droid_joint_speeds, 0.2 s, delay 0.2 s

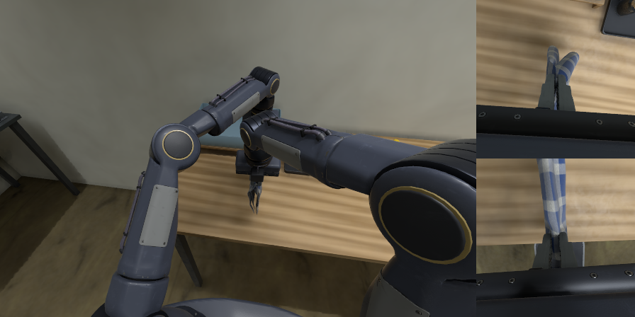R joints -55 35 -24 92 -11 58 36, 453 14 234, 19 0 -98, 4 -100 1, 10. L joints -13 64 36 36 -51 94 35, 631 21 238, 6 0 -100, 4 -100 0, 3. Torso joints 569. Base. Head 8 45. Camera 54 12 725, 70 10 -71, 14 -99 0

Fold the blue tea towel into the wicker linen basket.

[-0.14, -0.10, -0.04, -0.08, -0.08, 0.15, 0.16, 0.95, -0.08, -0.08, 0.00, -0.08, 0.01, 0.09, -0.10, 1.00, -0.001, 0.000, 0.000, 0.00, 0.00, 0.00]
